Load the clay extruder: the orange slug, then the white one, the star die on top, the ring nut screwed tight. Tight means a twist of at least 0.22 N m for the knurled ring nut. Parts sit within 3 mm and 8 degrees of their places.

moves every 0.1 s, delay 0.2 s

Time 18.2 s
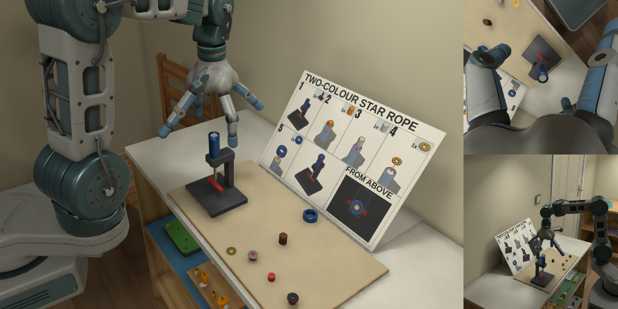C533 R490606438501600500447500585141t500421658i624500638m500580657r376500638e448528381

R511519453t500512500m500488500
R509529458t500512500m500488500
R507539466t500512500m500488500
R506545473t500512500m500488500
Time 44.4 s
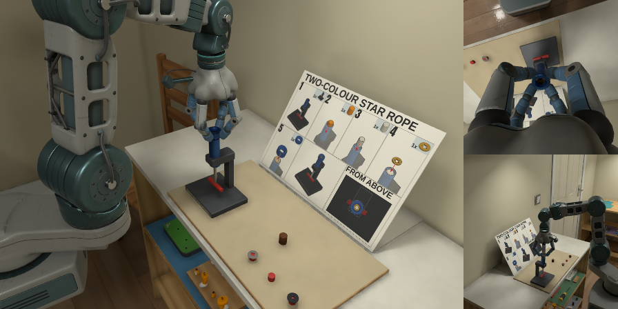C533 R489612443500600500551500586030t500476656i524500657m500525657r476500657e448528387

R501500501500554500500
R501500501500554500500
R501500501501554500500
R501499500501553500500
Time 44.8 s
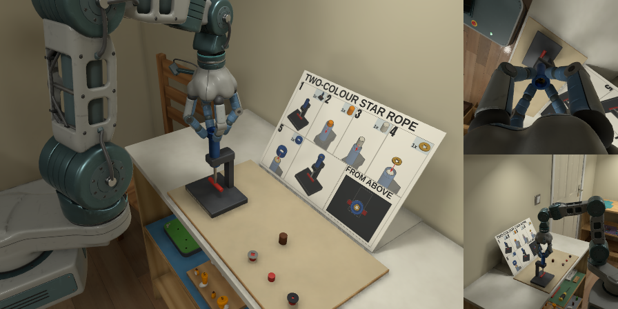C533 R489612443500600499597500525030t500476656i524500657m500525657r476500657e448528388

R501499500500553500500
R501500500500554500500
R501500500500554500500e497500503
R500500500500553500500
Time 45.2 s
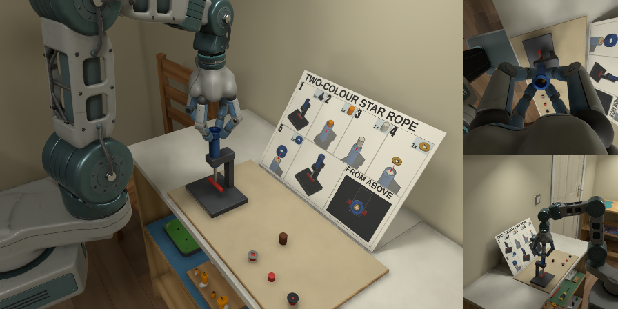C533 R489612443499600500587500450030t500476656i524500657m500525657r476500657e446527389

R500500500500553500500
R500500500500554500500
R500500500500554500500
R500500500499550500500
